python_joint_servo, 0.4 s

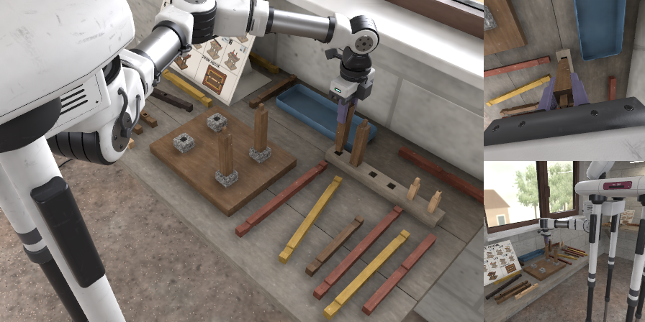R joints -31 90 100 76 87 80 44, 842 -74 161, 0 0 -100, 100 1 0, 23. Torso joints 690. Base. Camera 35 -552 925, 48 51 -72, 72 -69 -1
arm.servo_j([-0.533, 1.573, 1.749, 1.327, 1.526, 1.401, 0.774])
arm.gripper.move(0.023)
torso.move(0.690)
base.move(0.000, 0.000, 0.000)

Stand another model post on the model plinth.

arm.servo_j([-0.624, 1.609, 1.733, 1.427, 1.509, 1.419, 0.769])
arm.gripper.move(0.000)
